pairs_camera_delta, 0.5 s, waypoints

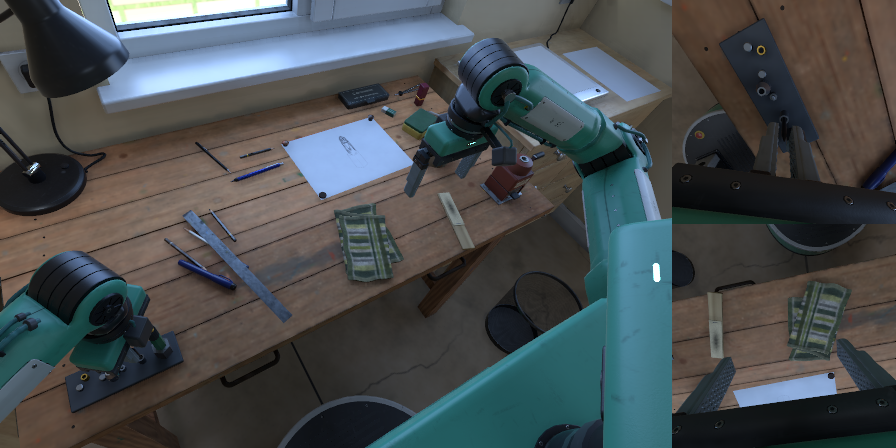R 181 -79 676, -14 58 80, -87 32 -38, 110. L -316 196 590, -14 58 80, 11 -80 60, 13. Base. Camera 699, 14 -58 -80

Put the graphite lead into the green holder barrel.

R: position x=+0 y=+0 z=+0 | L: position x=-1 y=+3 z=+4 rotation rx=+0.2 ry=-0.1 rz=+0.1 grip=-2
